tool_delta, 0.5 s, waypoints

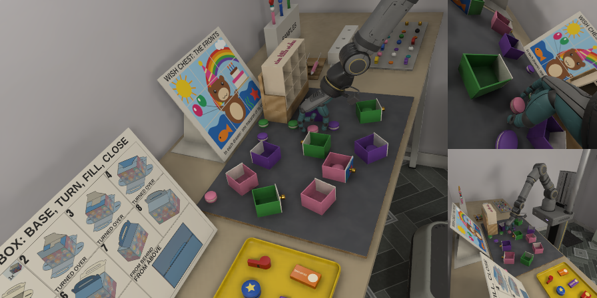R 122 652 881, 0 100 1, -99 0 13, 27, tips 12 12 105, 13 66 105, 6 37 62. Base. Camera 677, -12 61 79, 98 19 0

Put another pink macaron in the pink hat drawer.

R501500500500500500491t500506500i500495500m500500500
